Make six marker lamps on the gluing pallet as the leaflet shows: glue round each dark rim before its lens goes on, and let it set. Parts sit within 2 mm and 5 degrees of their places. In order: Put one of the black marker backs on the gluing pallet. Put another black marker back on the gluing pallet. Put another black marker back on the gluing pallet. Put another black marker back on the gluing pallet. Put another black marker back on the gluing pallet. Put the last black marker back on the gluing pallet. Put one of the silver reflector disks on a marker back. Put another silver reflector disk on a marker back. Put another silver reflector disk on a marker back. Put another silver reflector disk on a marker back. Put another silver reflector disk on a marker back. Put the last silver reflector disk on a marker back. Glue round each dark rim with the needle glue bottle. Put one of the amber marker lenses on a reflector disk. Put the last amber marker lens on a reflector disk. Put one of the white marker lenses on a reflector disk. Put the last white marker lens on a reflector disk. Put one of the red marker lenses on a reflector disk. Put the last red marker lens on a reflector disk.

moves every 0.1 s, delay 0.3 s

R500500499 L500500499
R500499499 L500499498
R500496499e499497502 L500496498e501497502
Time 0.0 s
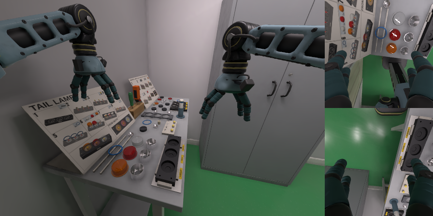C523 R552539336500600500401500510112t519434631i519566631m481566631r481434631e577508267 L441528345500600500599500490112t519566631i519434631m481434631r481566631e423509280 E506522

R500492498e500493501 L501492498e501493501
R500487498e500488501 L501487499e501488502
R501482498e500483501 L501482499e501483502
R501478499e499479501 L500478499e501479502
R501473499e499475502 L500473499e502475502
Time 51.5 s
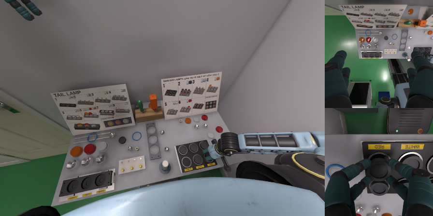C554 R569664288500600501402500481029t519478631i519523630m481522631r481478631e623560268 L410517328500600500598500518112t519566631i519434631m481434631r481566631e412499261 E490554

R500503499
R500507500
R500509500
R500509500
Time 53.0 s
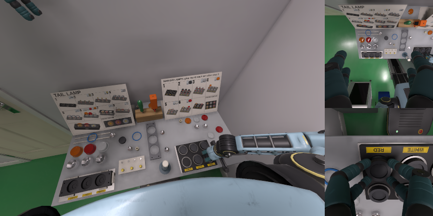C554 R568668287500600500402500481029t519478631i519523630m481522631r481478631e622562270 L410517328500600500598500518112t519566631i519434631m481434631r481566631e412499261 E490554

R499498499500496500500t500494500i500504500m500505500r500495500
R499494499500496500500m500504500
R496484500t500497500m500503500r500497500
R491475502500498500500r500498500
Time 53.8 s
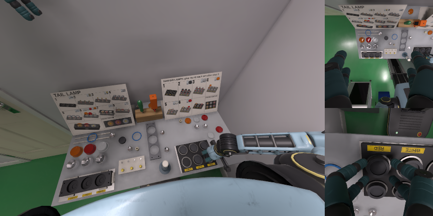C554 R568665287500600500403500475040t519472631i519528631m481528631r481472631e623560268 L411517328500600500598500518112t519566631i519434631m481434631r481566631e412499261 E490554

R434486526500498500500
R433490526500498500500
R431493525500498500500
R431495525501498500500
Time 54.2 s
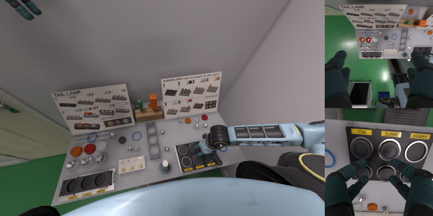C554 R554657293500600500404500473041t519472631i519528631m481528631r481472631e619564278 L410517329500600500598500518112t519566631i519434631m481434631r481566631e412499262 E490554

R431497525501498500500e441521545
R431499525501498501500
R432501525500498501500
R435503524500498501500
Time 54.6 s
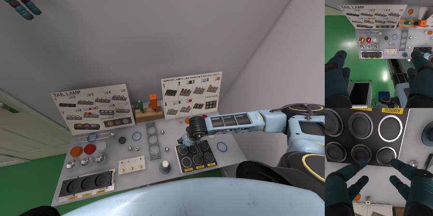C554 R534654301501600499404501471041t519472631i519528631m481529631r481472631e605573294 L411517328500600500598500518112t519566631i519434631m481434631r481566631e412499261 E490554

R445506520500498501500
R458508515501498501500
R474507509
hold
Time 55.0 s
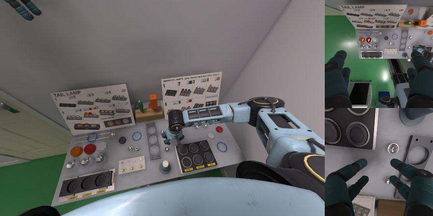C554 R513655309501600499405501469041t519472631i519528631m481529631r481472631e586579305 L411517328500600500598500518112t519566631i519434631m481434631r481566631e412499261 E490554

hold
hold
hold
hold
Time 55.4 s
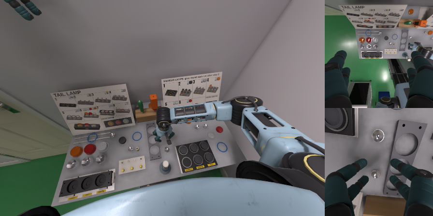C554 R502657313501600499405500468041t519472631i519528631m481529631r481472631e576582308 L411517328500600500598500518112t519566631i519434631m481434631r481566631e412499260 E490554

hold
hold
hold
R502500499
hold
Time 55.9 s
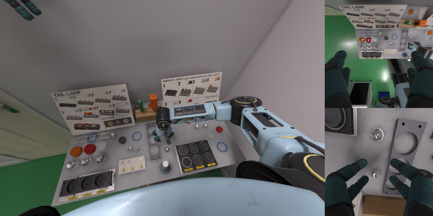C554 R502657314500600500405500468041t519472631i519528631m481529631r481472631e575582308 L411517328500600500598500518112t519566631i519434631m481434631r481566631e412499261 E490554

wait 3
B500503500
B500512501
B500525501
B501538502
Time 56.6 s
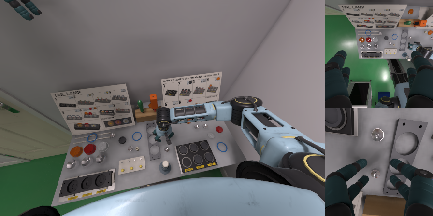C554 R502657314500600500405500468041t519472631i519528631m481529631r481472631e576582307 L411517328500600500598500518112t519566631i519434631m481434631r481566631e412499261 E490554

B501548502
B501554503
B501557502
B501555502
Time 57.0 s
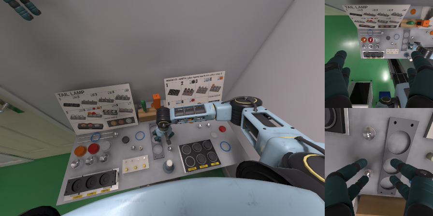C554 R501657313499600500405499468041t519472631i519528631m481529631r481472631e572582307 L410517328499600500598501518112t519566631i519434631m481434631r481566631e409499260 E490554

B501550502
B500542502
B500531501
B500517501
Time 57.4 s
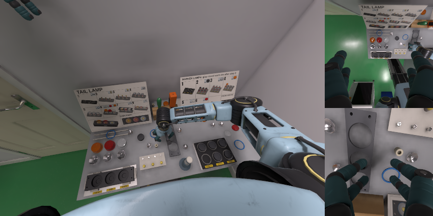C554 R503657314500600500405500468041t519472631i519528631m481529631r481472631e577582308 L411517328500600500598500518112t519566631i519434631m481434631r481566631e413499261 E490554

hold
hold
hold
hold
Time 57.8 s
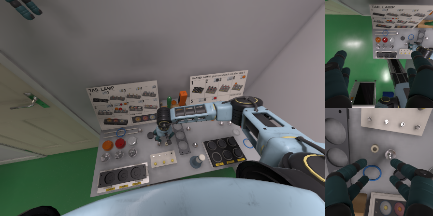C554 R503657314501600500405501468041t519472631i519528631m481529631r481472631e578582308 L411517328501600500598499518112t519566631i519434631m481434631r481566631e415499261 E490554

hold
hold
hold
hold
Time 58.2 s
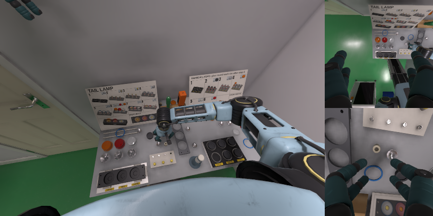C554 R502657313500600500405500468041t519472631i519528631m481529631r481472631e574582307 L411517328500600500598500518112t519566631i519434631m481434631r481566631e411499260 E490554

hold
R493501503t499495500i500505500m500504500r500495500
R481502507500499500500
R465504512
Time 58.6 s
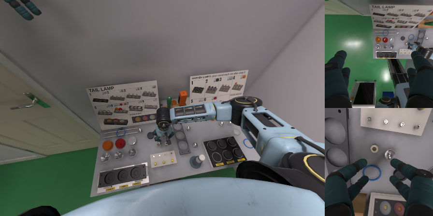C554 R502657314500600500405500468041t519472631i519528631m481529631r481472631e576582308 L411517328500600500598500518112t519566631i519434631m481434631r481566631e413499261 E490554

R455506516
R451511518
R453516517501499501500
R464521513
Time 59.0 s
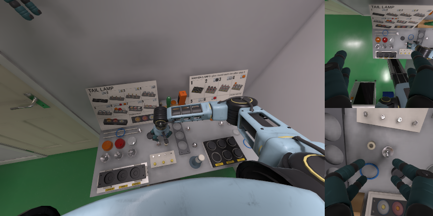C554 R497658316500600500406500467049t518467631i519532631m481532631r481468631e571583308 L411517328500600500598500518112t519566631i519434631m481434631r481566631e412499261 E490554

R477522508501498501500
R489517504
R496510501
hold
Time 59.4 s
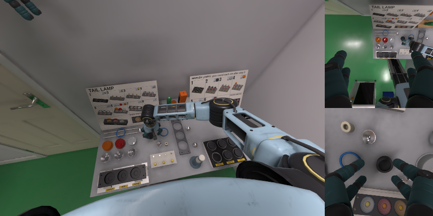C554 R484662321501600499406500466050t518467631i519533631m481533631r481467631e556585308 L411517328500600500598500518112t519566631i519434631m481434631r481566631e412499260 E490554

hold
hold
hold
R501506499t500505500i500495500m500495500r500505500
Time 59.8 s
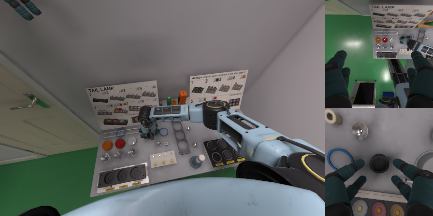C554 R480667322500600500406500465050t518467631i519533631m481533631r481467631e551587307 L411517328500600500598500518112t519566631i519434631m481434631r481566631e412499260 E490554

R501512499
R501518499
R501518499t500505500i500495500m500495500r500505500
R501516499t500504500i500496500m500495500r500505500
R501511500t500504500i500496500
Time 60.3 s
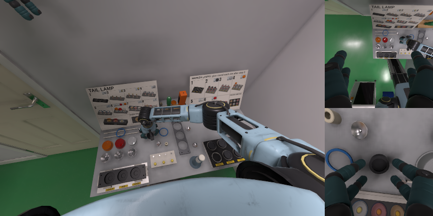C554 R480668322500600500406500465044t518470631i519530631m481530631r481470631e551588306 L411517328500600500598500518112t519566631i519434631m481434631r481566631e412499261 E490554

R501507499t500504500i500496500m500495500r500505500
R501503499t500504500i500496500m500496500r500505500
Rt500504500i500496500m500496500
Rt500499500i500501500m500501500r500505500
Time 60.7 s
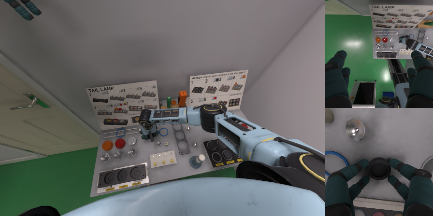C554 R480673322500600500406500465035t518475631i519526631m481525631r481475631e549590305 L411517328500600500598500518112t519566631i519434631m481434631r481566631e412499260 E490554

Rt500502499i500497499m500497499r500503499
Rt500503499i500495499m500495499r500504499
Rm500494499
hold
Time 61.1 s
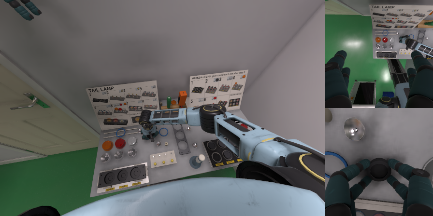C554 R480674322500600500406500465031t518477631i519524631m481523631r481478631e549590305 L411517328500600500598500518112t519566631i519434631m481434631r481566631e412499261 E490554

hold
R502498499500501500500
R505488500
R512476501
R529468504500502500500
R548467505500503500500
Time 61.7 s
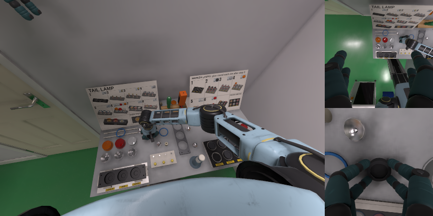C554 R480674322500600500406500465030t518477631i519523631m481523631r481479631e549590305 L411517328500600500598500518112t519566631i519434631m481434631r481566631e412499261 E490554

R564471505500503500500e565481507
R573477504500503500500e570480501
R577483500500503500500e571480494
R578487496499503500500
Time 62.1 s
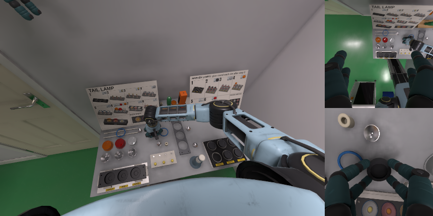C554 R489665323500600500405500467030t518477631i519523631m481523631r481479631e558587307 L411517328500600500598500518112t519566631i519434631m481434631r481566631e413499260 E490554

R579490491499503499500
R578493487499503499500
R578495482499504499500
R576496478
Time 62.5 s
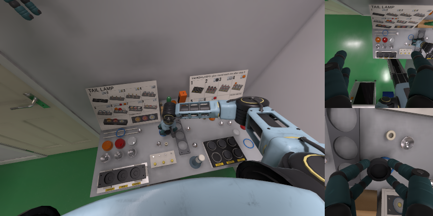C554 R511660324499600501405499470030t518477631i519523631m481522631r481479631e580581306 L411517328500600500598500518112t519566631i519434631m481434631r481566631e412499260 E490554

R575498473499504499500
R573499468
R571500464500503499500
R568501460500503499500
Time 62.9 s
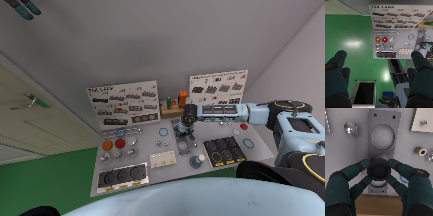C554 R535658319499600501404499474030t518477631i519523631m481522631r481479631e600575297 L411517328500600500598500518112t519566631i519434631m481434631r481566631e412499261 E490554

R565502456500504499500
R562504452
R559506450499504500500
R554509450
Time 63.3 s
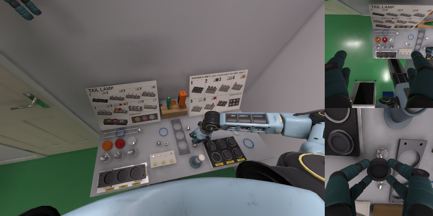C554 R556658308499600501403500477030t518477631i519523631m481522631r481479631e616567282 L411517328500600500598500518112t519566631i519434631m481434631r481566631e412499261 E490554

R543513457499503500500
R531516467
R518513480500502499500
hold
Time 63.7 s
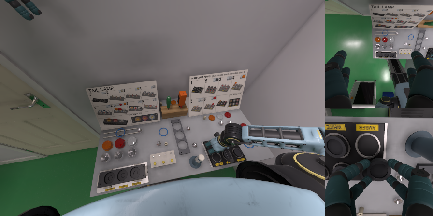C554 R574661294499600500402499480030t518477631i519523631m481522631r481479631e624557266 L410517328500600500598500518112t519566631i519434631m481434631r481566631e412499261 E490554

hold
hold
hold
hold
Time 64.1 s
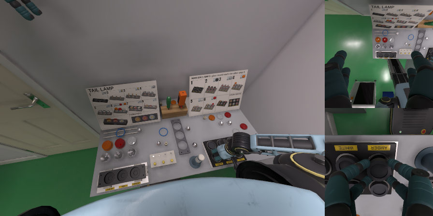C554 R580665288500600500402500482030t518477631i519523631m481522631r481479631e625553261 L410517329500600500598500518112t519566631i519434631m481434631r481566631e412499261 E490554

hold
R499499499
hold
R498499499
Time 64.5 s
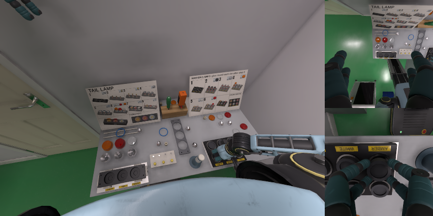C554 R580665287500600500402500482030t518477631i519523631m481522631r481479631e625553261 L410517328500600500598500518112t519566631i519434631m481434631r481566631e412499261 E490554

hold
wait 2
R500504499
R499507500
R499509500
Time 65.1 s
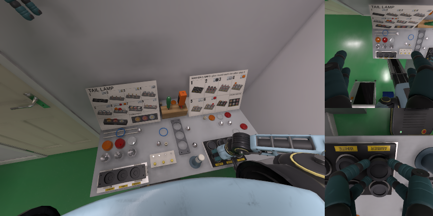C554 R580665287500600500402500482030t518477631i519523631m481522631r481479631e625553261 L410517328500600500598500518112t519566631i519434631m481434631r481566631e412499261 E490554

R499509500
R499507499
R500506499
hold
